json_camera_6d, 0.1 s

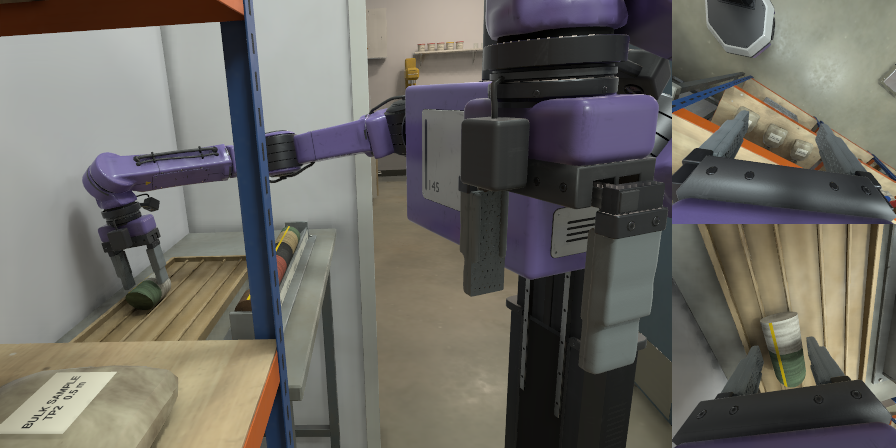R -379 109 955, 21 94 25, 97 -18 -14, 62. L 122 49 294, 5 96 27, 33 24 -91, 94. Base. Camera 403, -5 -96 -27
{"right": {"position": [-0.379, 0.109, 0.955], "rotation": [0.089, -0.278, 0.956, 0.973, -0.183, -0.144], "gripper": 0.062}, "left": {"position": [0.122, 0.049, 0.294], "rotation": [0.943, -0.138, 0.303, 0.329, 0.238, -0.914], "gripper": 0.094}, "base": [0.000, 0.000, 0.000]}

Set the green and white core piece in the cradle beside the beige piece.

{"right": {"position": [-0.378, 0.118, 0.956], "rotation": [0.081, -0.276, 0.958, 0.975, -0.178, -0.134], "gripper": 0.062}, "left": {"position": [0.122, 0.049, 0.294], "rotation": [0.943, -0.138, 0.303, 0.329, 0.238, -0.914], "gripper": 0.094}, "base": [0.000, 0.000, 0.000]}
